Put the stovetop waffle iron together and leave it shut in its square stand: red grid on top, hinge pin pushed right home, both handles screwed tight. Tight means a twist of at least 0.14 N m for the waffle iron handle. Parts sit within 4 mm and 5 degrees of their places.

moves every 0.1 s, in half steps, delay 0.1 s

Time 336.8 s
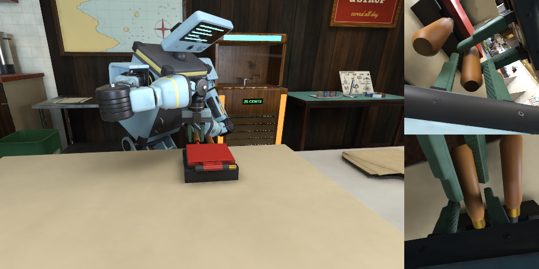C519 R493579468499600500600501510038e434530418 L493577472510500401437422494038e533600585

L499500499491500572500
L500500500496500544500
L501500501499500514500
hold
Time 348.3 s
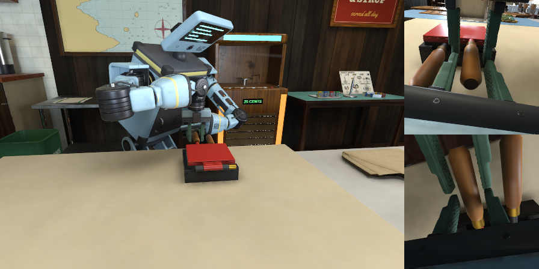C519 R493578468499600500600501510038e435530418 L492577473511501401402516489040e551582569

R499472499 L499498514
R499464496 L497500518
R494462490500502500505 L496500525
R484464479500506500500 L495500531
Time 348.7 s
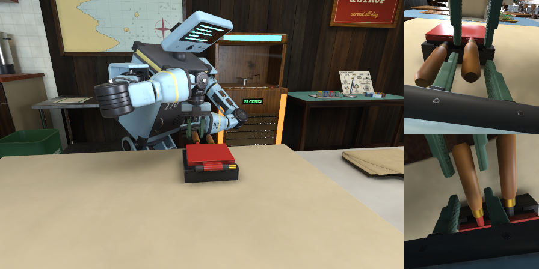C519 R493572467499600499600501509038e434527418 L492577476511501401402516489040e551582571

R474468467500510500503 L496502535
R468474461500512500500 L496502535
R468478458500512500504 L495498534500500500505
R466478458500512500500 L497494532
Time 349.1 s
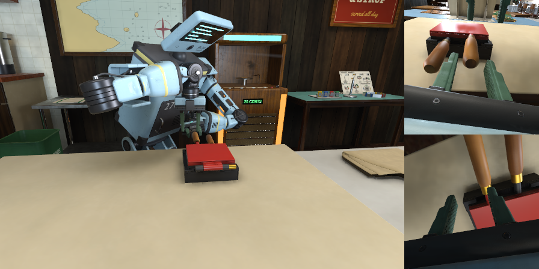C519 R487565460500600500600500502050e426525418 L491577484511501401402516489040e552584576

R463478455500512500504 L498494531500500500506
R463478455500512503500 L498492531
R466480455499512501504 L498490531500500500506e505500512
R468480458500512500500 L497492530e504500510
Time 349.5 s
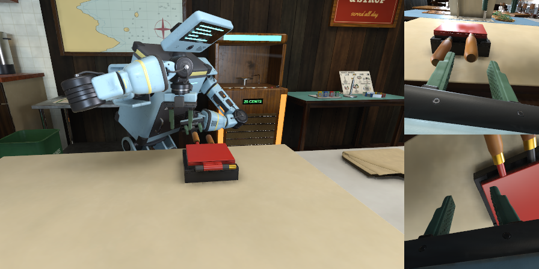C519 R479560450499600500600501492058e413524418 L490575491511501401402516489055e553585580

R470480463500510500500 L494494527500500500503e502502511
R475484472500508500500 L497494524
R481490479500506500500 L500494518
R487494485499504501500 L501496510
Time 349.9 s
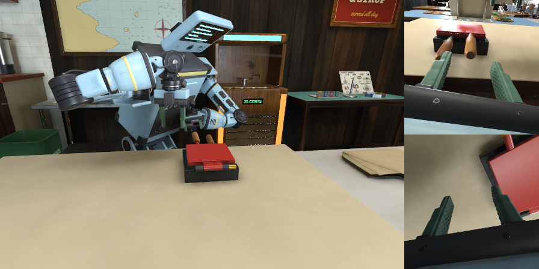C519 R473556442500600500599500485058e403523420 L490574497511501401402516490059e553585582

R492496491499502501503 L500498506
R496498496
hold
L500498500
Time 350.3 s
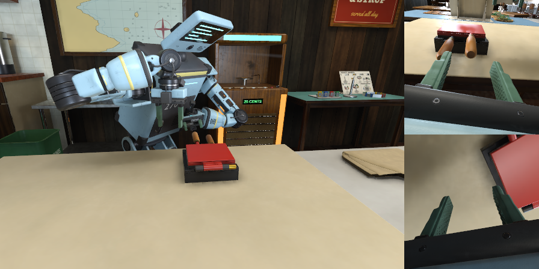C519 R471556441499600499599501484061e401523421 L490573498511501401402516490059e553585583

hold
hold
hold
R506500498500500500497
R513502494500500500494
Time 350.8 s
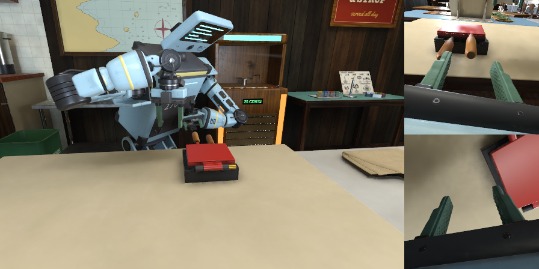C519 R471556441499600499599501484061e401523421 L490573498511501401402516489059e553585583

R522506489500498500500
R531508483500496500494
R542510478500494500500e533494492
R554512473501492499492e544494493
